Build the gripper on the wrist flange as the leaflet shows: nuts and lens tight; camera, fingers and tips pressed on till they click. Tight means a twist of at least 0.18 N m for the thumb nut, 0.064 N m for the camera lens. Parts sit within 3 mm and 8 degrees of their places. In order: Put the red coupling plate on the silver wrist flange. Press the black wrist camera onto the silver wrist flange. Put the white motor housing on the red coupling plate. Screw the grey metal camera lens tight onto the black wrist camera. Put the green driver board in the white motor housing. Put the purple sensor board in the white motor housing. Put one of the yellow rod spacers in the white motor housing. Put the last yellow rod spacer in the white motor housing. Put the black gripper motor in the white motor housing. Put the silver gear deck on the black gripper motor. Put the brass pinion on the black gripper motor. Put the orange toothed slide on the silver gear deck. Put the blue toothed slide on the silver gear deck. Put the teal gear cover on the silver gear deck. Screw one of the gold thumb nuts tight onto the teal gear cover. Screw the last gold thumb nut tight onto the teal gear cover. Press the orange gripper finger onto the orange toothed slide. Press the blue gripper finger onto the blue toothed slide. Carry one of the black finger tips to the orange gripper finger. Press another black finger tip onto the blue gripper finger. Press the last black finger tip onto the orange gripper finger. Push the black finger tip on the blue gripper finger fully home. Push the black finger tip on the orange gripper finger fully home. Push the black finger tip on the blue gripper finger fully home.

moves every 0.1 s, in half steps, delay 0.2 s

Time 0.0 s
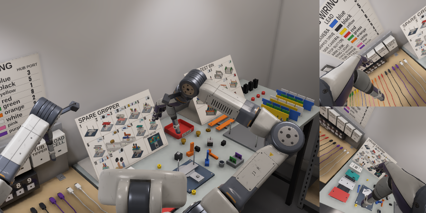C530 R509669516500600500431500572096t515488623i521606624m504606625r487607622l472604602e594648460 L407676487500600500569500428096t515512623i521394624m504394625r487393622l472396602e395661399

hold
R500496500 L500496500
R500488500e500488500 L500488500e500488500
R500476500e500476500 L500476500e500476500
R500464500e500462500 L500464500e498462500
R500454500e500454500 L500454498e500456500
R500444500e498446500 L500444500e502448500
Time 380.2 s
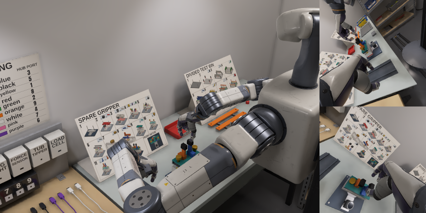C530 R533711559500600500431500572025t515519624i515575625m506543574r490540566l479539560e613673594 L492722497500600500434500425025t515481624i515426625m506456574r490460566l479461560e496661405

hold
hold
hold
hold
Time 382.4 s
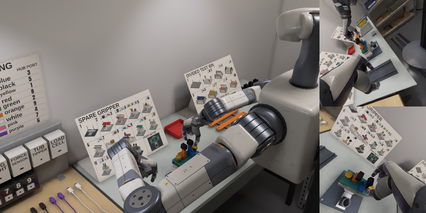C530 R537720563500600500431500572024t515520624i515574625m506543574r490540566l479539560e621676596 L492722498500600500434500425025t515481624i515426625m506456574r490460566l479461560e496661405

Rt500504500i500495500
Rt500504500i500495500
Rt500504500i500495500
Rt500505500i500494500
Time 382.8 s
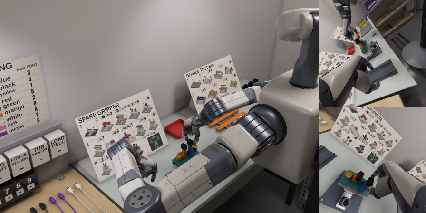C530 R537720563500600500431500572015t515525624i515568626m506543574r490540566l479539560e621676596 L492722498500600500434500425025t515481624i515426625m506456574r490460566l479461560e496661405

Rt500501499i500498499
Rt501509498i501491497m500500499r500500499l500500499
Rt502517495i503483494m500500497r500500497l500500497
Rt502522493i503479493l501500497
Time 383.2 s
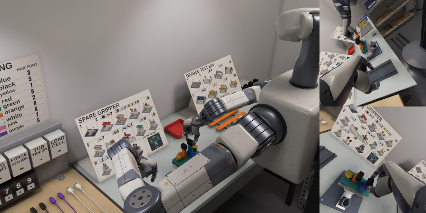C530 R537720563500600500431500572011t515528625i515565626m506543574r490540566l479539560e621676596 L492722498500600500434500425025t515481624i515426625m506456574r490460566l479461560e496661405

Ri503480493m500500497r500500497
R502500502t502522493i503480493m500500497r500500497l501501497
R502500504t502521493m500500497
R504500504m500500497r500500497
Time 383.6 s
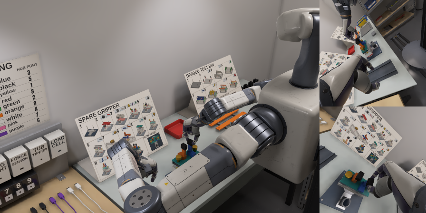C530 R537720563500600500431500572009t515529624i515563625m506543571r490540563l479539557e621676596 L492722498500600500434500425025t515481624i515426625m506456574r490460566l479461560e496661405

Rm500500497r500500497l500500498
R502500502
Rm500500497r500501497l500500498
hold
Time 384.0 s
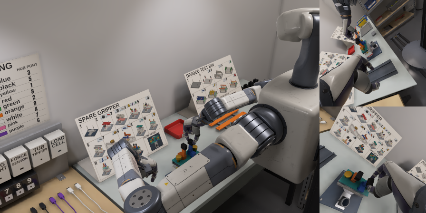C530 R537720564500600500431500572009t515529624i515563625m506543568r491540560l479540554e622676596 L492722498500600500434500425025t515481624i515426625m506456574r490460566l479461560e496661405

hold
Rt501511497i502489497
Rt500499500i500499500m500500501r500499501l500500501
Rt500498500i500502500
Rt500496500i500504500
Rt500492500i500509500m500500502r500500502l500500502
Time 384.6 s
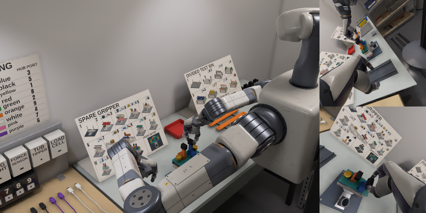C530 R537720564500600500431500572010t515528624i515564626m506543565r491541557l479540552e622676596 L492722498500600500434500425025t515481624i515426625m506456574r490460566l479461560e496661405

Rt500492500i500509500m500498504l500499504
Rt500495500i500506500m500500506r499501504
Rm500501506r499500504l500500504
Rr500499503
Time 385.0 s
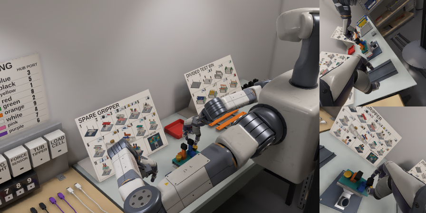C530 R537720564500600500431500572021t515521624i515572626m506543567r491540560l479540555e622676596 L492722498500600500434500425025t515481624i515426625m506456574r490460566l479461560e496661405

Rm500501503r500499503
Rr500500502l501500501
R500498500m500500501
R500488500r500501501
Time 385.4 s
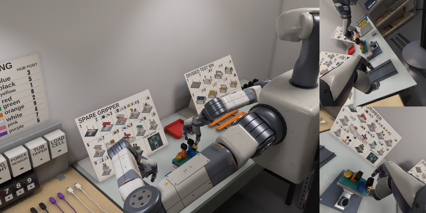C530 R537720564500600500431500572025t515519624i515574626m506544574r490539564l478539559e622676596 L492722498500600500434500425025t515481624i515426625m506456574r490460566l479461560e496661405

R500472500e494484508
R506460502500496500500r500500501
R514456508500488500500
R537468521500474500500
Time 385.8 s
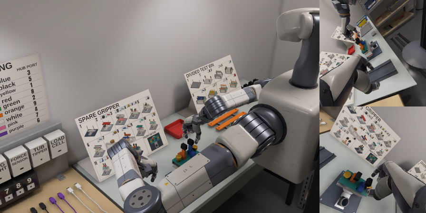C530 R537717564500600500431500572025t515519624i515574626m506544574r490540565l479539559e622675596 L492722498500600500434500425025t515481624i515426625m506456574r490460566l479461560e496661405

R565488540500454500500
R594510555500434500500
R610520564500422500500e691434534
R614522564498420500500
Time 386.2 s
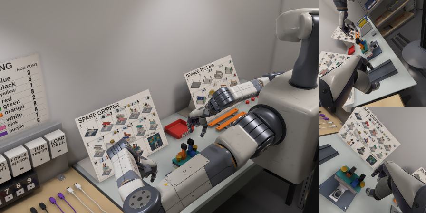C530 R545712569500600500417500556025t515519624i515574626m506544574r490540566l479539559e631669602 L492722497500600500434500425025t515481624i515426625m506456574r490460566l479461560e496661405

R606520561498424500500
R598518557498428500500e630422490
R588516553498436500500
R580514551498442502500
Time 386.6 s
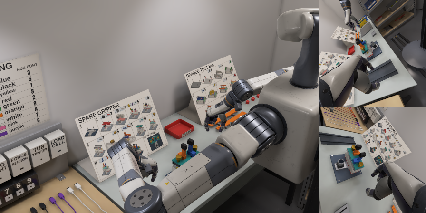C530 R566716580501600500400501509025t515519624i515574626m506544574r490540566l479539559e665657605 L492722498500600500434500425025t515481624i515426625m506456574r490460566l479461560e496661405

R576516549498444500500
R578516549500444500500
R578516549500442500500
R575514542500446500500
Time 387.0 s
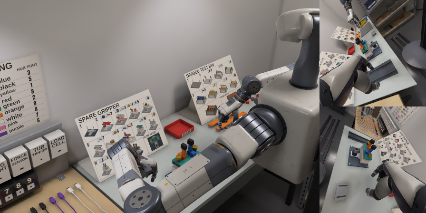C530 R582719589501600500404501471025t515519624i515574626m506544574r490540566l479539559e681647602 L492722498500600500434500425025t515481624i515426625m506456574r490460566l479461560e496661405

R561512536498454500500
R543508525498466500500
hold
R506502504
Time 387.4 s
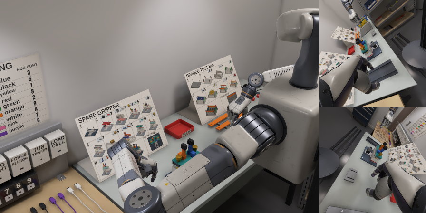C530 R595721597500600500419500442025t515519624i515574626m506544574r490540566l479539559e687645599 L492722498500600500434500425025t515481624i515426625m506456574r490460566l479461560e496661405

hold
hold
hold
hold
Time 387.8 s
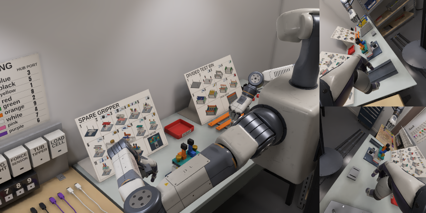C530 R597722598500600500422500438025t515519624i515574626m506544574r490540566l479539559e688645599 L492722497500600500434500425025t515481624i515426625m506456574r490460566l479461560e496661405

hold
hold
hold
hold
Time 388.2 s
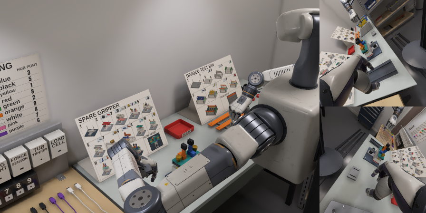C530 R597722598500600500422500438025t515519624i515574626m506544574r490540566l479539559e688645599 L492722498500600500434500425025t515481624i515426625m506456574r490460566l479461560e496661405

hold
hold
hold
hold
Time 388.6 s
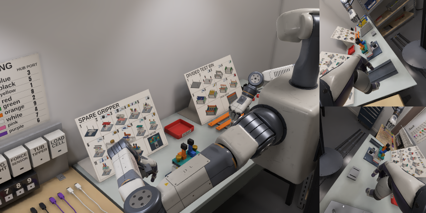C530 R597722598500600500422500438025t515519624i515574626m506544574r490540566l479539559e688645599 L492722498500600500434500425025t515481624i515426625m506456574r490460566l479461560e496661405

done
